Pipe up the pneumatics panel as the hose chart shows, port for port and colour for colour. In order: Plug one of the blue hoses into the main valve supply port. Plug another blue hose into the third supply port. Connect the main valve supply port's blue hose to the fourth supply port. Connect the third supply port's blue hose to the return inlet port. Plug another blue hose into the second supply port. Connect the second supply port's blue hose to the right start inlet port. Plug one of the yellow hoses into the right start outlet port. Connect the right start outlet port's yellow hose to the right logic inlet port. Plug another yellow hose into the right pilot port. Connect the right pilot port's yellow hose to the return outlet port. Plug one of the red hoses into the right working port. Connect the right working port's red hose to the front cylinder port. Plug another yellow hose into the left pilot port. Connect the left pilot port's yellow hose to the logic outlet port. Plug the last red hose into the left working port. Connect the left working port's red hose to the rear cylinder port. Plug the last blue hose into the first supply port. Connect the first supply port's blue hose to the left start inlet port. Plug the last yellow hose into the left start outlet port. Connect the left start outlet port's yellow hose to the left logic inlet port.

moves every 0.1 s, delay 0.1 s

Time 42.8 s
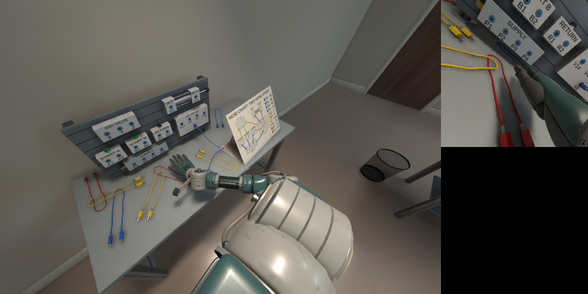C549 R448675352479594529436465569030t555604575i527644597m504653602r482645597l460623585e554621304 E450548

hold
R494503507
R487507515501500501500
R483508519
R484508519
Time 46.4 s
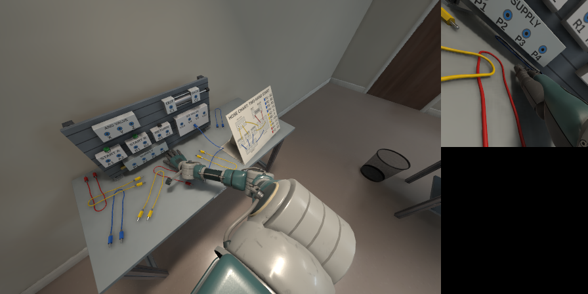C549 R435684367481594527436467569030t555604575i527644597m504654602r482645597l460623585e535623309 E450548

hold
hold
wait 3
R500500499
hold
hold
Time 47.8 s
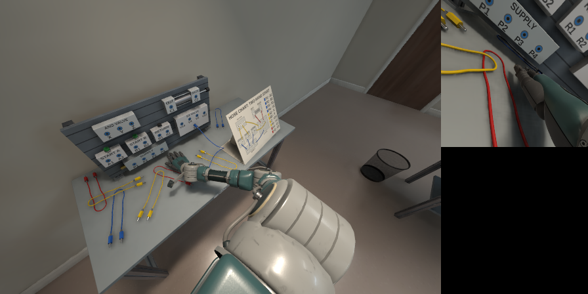C549 R442680361483595525436470570030t555604575i527644597m504654602r482645597l460623585e544621309 E450548

R523451482492511494500e519482512
R519442489490514493500e508482517
R517439493489516494500e499484518
R515438495489516494500
R515438495488516495500
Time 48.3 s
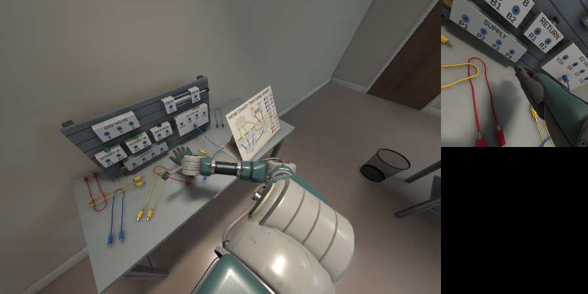C549 R454656352495599514451485586030t555604575i527644597m504653602r482645597l460623585e552613315 E450548

R516439495488515495500
R515441495489515496500
R513447495490514497500
R511453495490512498500e484482518
R510460496492510499500e493473521
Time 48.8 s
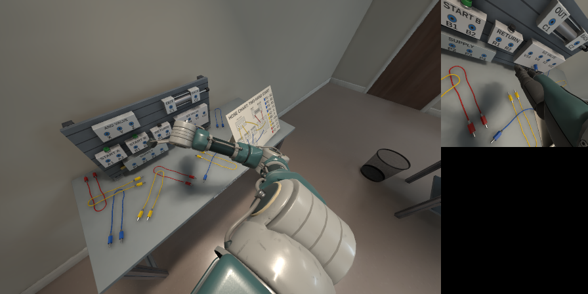C549 R462626349502600495476506597030t555604575i527644597m504653602r482645597l460623585e544608322 E450548

R509467497494508499500e498471520
R505480498496505499500e499482512
hold
hold
hold
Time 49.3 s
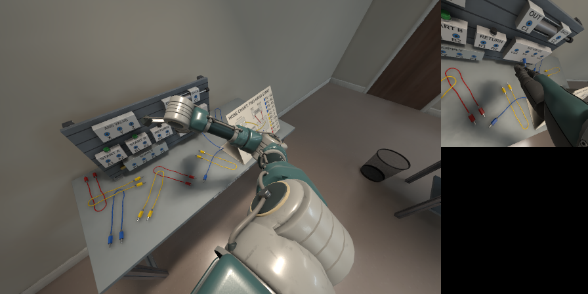C549 R466613348503599485488515598030t555604575i527644597m504653602r482645597l460623585e542598330 E450548

hold
hold
Rt506495497i498488512m500488511r502488512
Rt510494497i497488512m499483515r503484515
Rt530483496i497488511m499482514r503484514
Rt541473493i498490508m500482511r502488508
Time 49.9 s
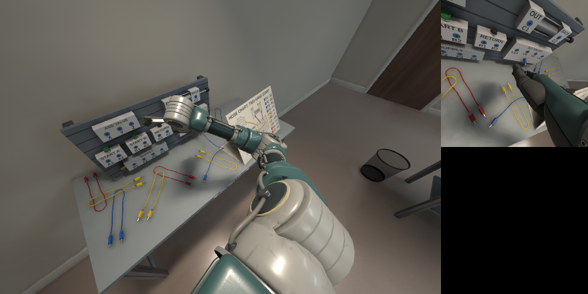C549 R466613348503599485488515598022t562599572i524633608m504640614r484633610l460623585e542599330 E450548

Rt538470491i499490507m500486507r501492505
Rt526472490i499491506m500488505r501494503
Rt517476491m500491503
Rt513478491m500492501
Rt511479491i500499501m500494501
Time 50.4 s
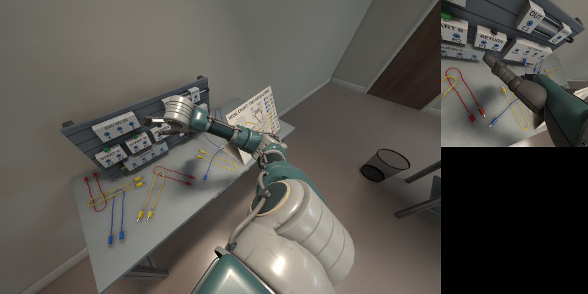C549 R466613348503599485488515598048t612556559i523621617m504618624r486621616l460623585e542599330 E450548

Rt509478490m500497500
Rt507475488
Rt505478490
hold
Rt501493497e508486506
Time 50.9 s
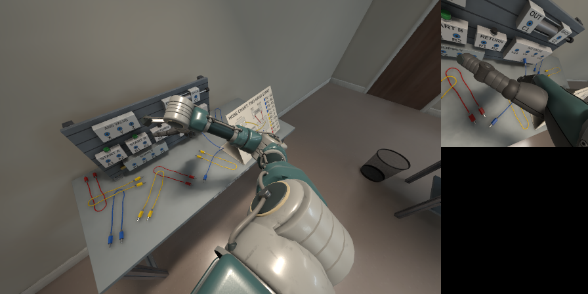C549 R466613348503599485488515598079t623523544i523620617m504615624r486621616l460623585e542599330 E450548

Re514473511
Re516467512
Re513467511
Re511469509
Re510471507
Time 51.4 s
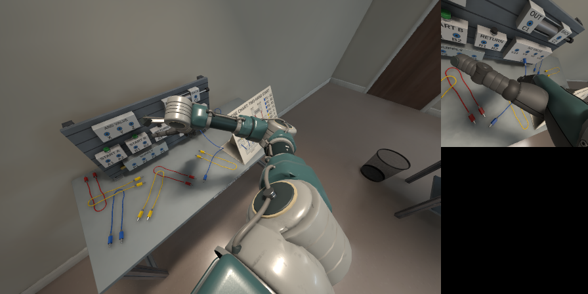C549 R466613348503599485488515598081t623521543i523620617m504615624r486621616l460623585e547583335 E450548

Re508472506
Re507474505
Re506475504
Re505477503
Re504480502
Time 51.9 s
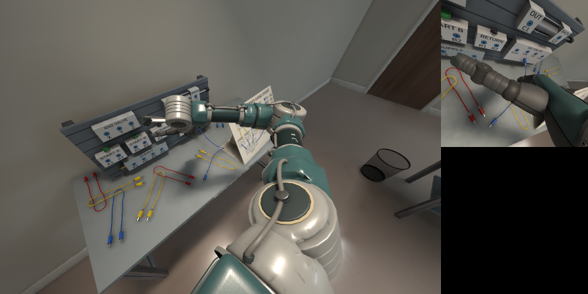C549 R466613348503599485488515598082t623521543i523620617m504615624r486621616l460623585e550572338 E450548

R500499498e503480502
Re503482501
Re502483501
hold
hold
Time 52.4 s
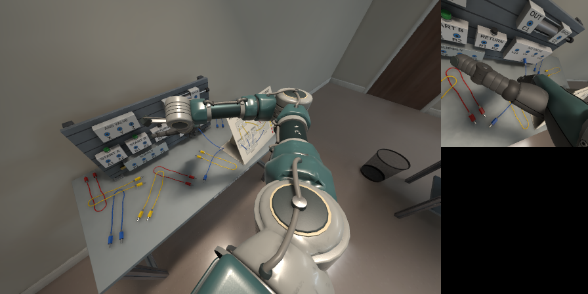C549 R466613348503599485488515598082t623521543i523620617m504615624r486621616l460623585e551562339 E450548

hold
hold
hold
R500495498e502495499
R500489498e502488500
R500484498e501486499
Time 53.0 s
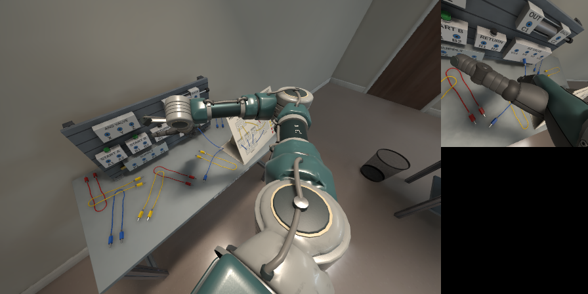C549 R466613348503599485488515598082t623521543i523620617m504615624r486621616l460623585e551561339 E450548

R501479499e502484499
R500474499e501478499
R500473499e501475499
R500476498e501476499
R500477498e501476499
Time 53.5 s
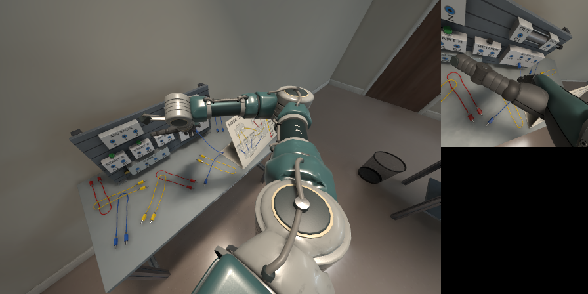C549 R466611348503599485488515598082t623521543i523620617m504615624r486621616l460623585e551561339 E450548

R500477498e501476499
R500476499e501476499
R500475499e501477499
R500476498e501477499
R500477498e501477499
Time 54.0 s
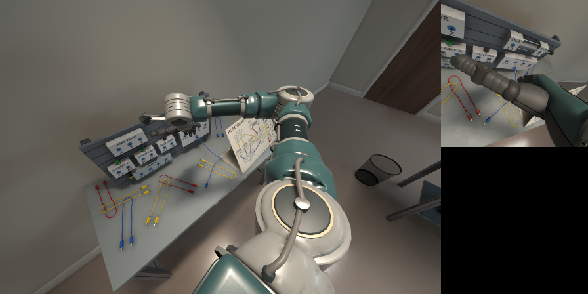C549 R466611348503599485488515598082t623521543i523620617m504615624r486621616l460623585e551561339 E450548

R500476498e501476499
R500475499e501476499
R500476498e501476499
R500480498e502478499
R500485498e502481499
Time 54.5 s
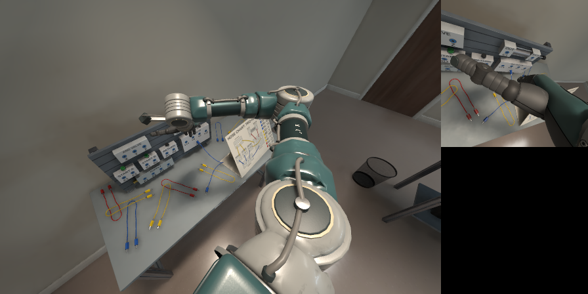C549 R466611348503599485488515598082t623521543i523620617m504615624r486621616l460623585e551562339 E450548

R500492499e502490499
Re502496500
R501499498
Re502500499
hold
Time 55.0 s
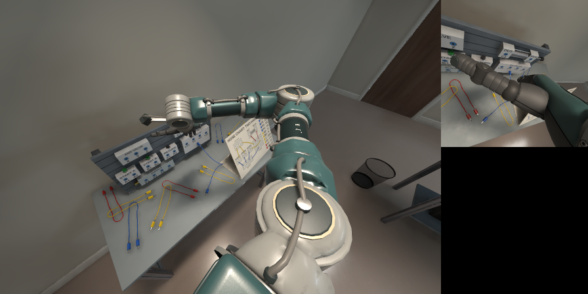C549 R466612348503599485488515598082t623521543i523620617m504615624r486621616l460623585e551561338 E450548

hold
B500499501
B500496505
B500491511
B501486517
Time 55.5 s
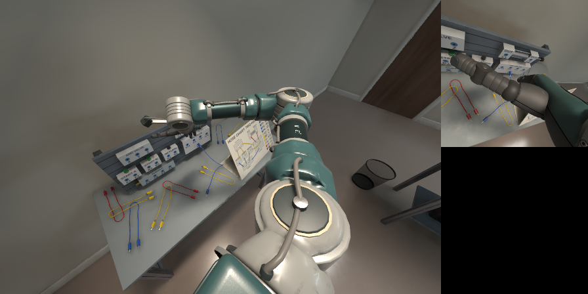C549 R466613348503599485488515598082t623521543i523620617m504615624r486621616l460623585e551562339 E450548

B501481522
B501477527
B501473533
B501470538
B501466542
